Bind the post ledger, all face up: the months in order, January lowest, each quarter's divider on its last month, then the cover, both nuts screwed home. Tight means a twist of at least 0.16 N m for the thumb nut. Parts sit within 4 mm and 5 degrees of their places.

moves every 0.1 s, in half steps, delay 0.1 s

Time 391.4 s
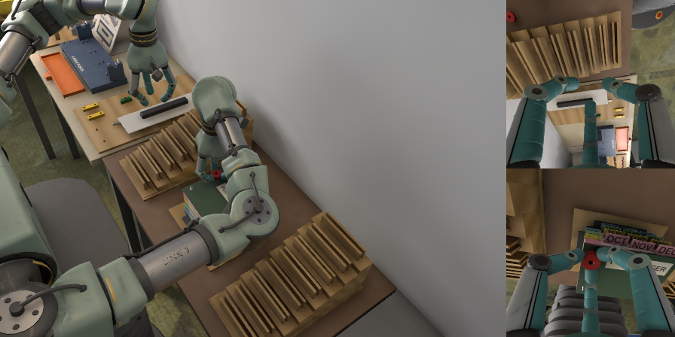C547 R488691423500600500517500401020t500482645i517508645m485509646e506649357 L447659456500600500443500418036t500526646i523487646m478487647e383620477

R499496497502664501500t500513494i481493490m517489490
R499496497500662500500e506454496
R499496497500662500500
R499496497500664500500e500460500
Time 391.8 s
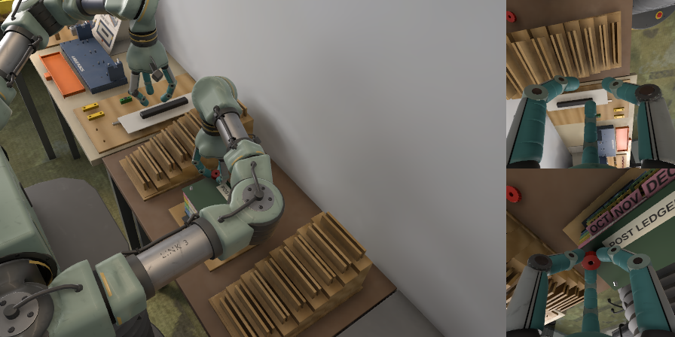C547 R488691423500600500437500423020t500483645i516508645m485509645e508641356 L447659456500600500443500418036t500526646i523487646m478487647e382620477

R499494497500666500500
R499496497500666500500
R499496497500666500500
R499496497500666500500
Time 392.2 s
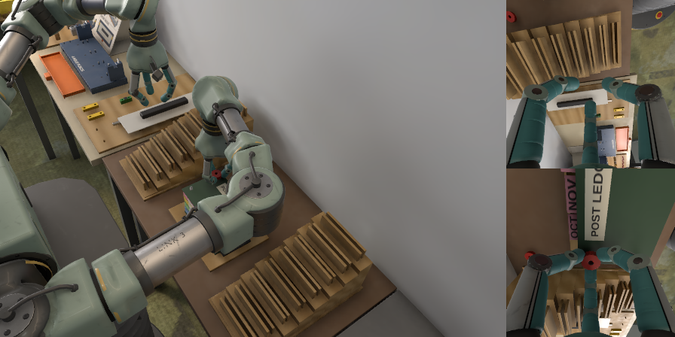C547 R488691423500600499400500498020t500483645i516508645m485509645e508634355 L447659456500600500443500418036t500526646i523487646m478487647e383619477

R497496496500668500500
R499496497500668500500
R499496497500668500500
R499496497500666500500
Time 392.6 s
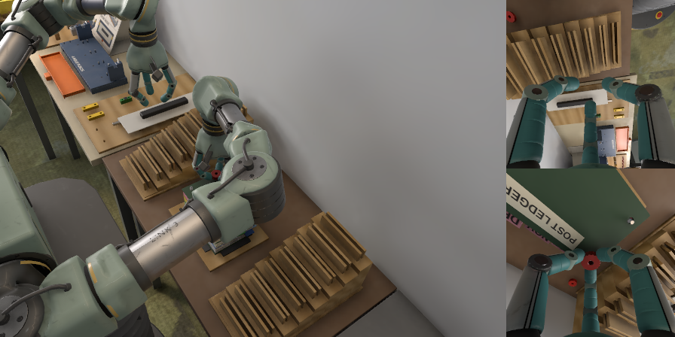C547 R488691423500600499434500575020t500482645i516508645m484509645e507624355 L447659456500600500443500418036t500526646i523487646m478487647e382620477

R499496497501666498500i481495491m517489490
R499496497501666498500
R499496497500654500500
R499496497500640500500
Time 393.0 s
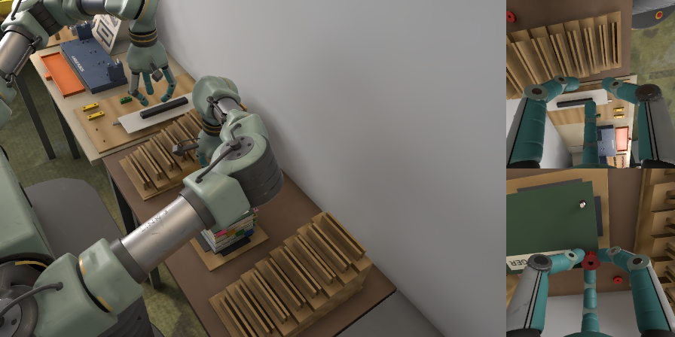C547 R488691423500600500514500599020t500483645i515509645m484508646e504615356 L447659456500600500443500418036t500526646i523487646m478487647e382620477

R499496497500628500500
R499496497500622500500
R499496497502620501500t500511495i485494492m516491491e483476507
R499496497501618498500t500509496i487497494m513491493e491490504
